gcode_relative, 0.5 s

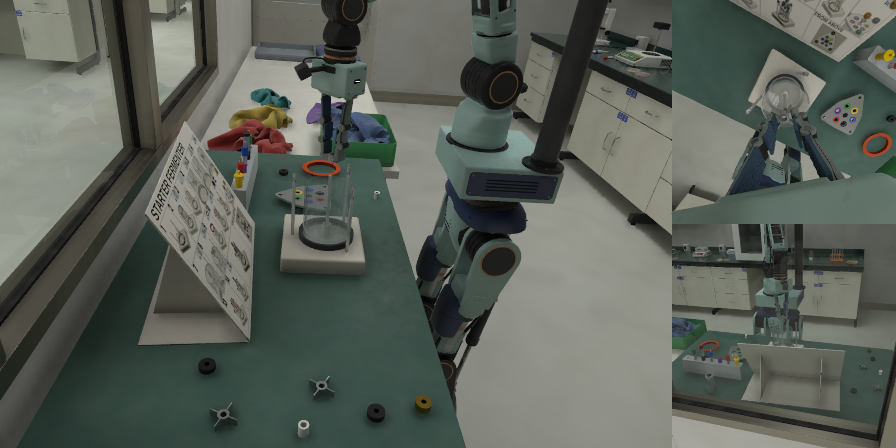R 389 157 257, 0 0 -100, 72 -70 0, 25. Base. Camera 443 1136 642, -7 -86 -50, -100 3 8

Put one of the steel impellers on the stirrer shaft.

G91 G1 X-0.9 Y-2.2 Z-27.2 A0.0 B0.0 C0.0 S0.2
